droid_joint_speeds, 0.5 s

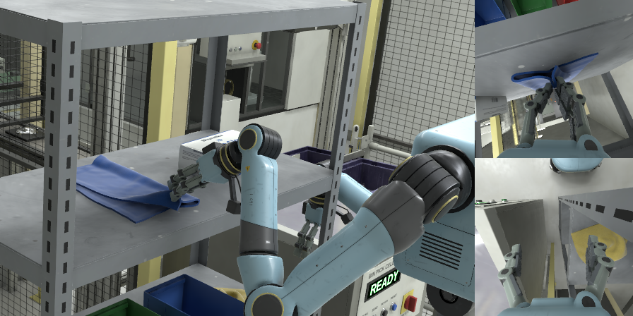R joints 27 0 81 0 -108 0, 516 -241 1100, 0 0 -100, 0 100 0, 104. L joints 26 34 133 23 -106 5, 503 357 1420, 76 15 -63, 7 95 30, 4. Torso joints 747. Camera -531 1491 2004, 58 -75 -31, -77 -64 10

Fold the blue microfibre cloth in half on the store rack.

[0.00, 0.00, -0.01, 0.00, 0.00, 0.00, 0.00, 0.08, -0.06, -0.03, -0.02, -0.05, -0.04, 1.00, 0.000]
